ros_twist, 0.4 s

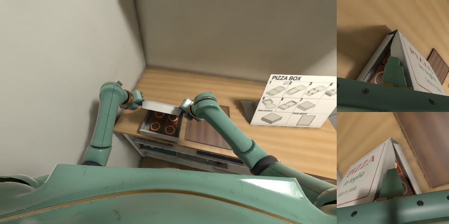R 422 -70 1024, 45 19 -87, -39 -84 -38, 0. L 465 165 1024, 44 -32 -84, 20 -88 43, 0. Base. Camera 97 4 1513, 55 3 -83, 5 -100 0

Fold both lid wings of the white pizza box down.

right_twist: {linear: {x: -0.013, y: 0.003, z: -0.013}, angular: {x: 0.00, y: 0.00, z: 0.00}}
right_gripper: {position: 0.000}
left_twist: {linear: {x: -0.013, y: 0.002, z: -0.010}, angular: {x: 0.00, y: 0.00, z: 0.00}}
left_gripper: {position: 0.000}
cmd_vel: {linear: {x: 0.000, y: 0.000}, angular: {z: 0.000}}
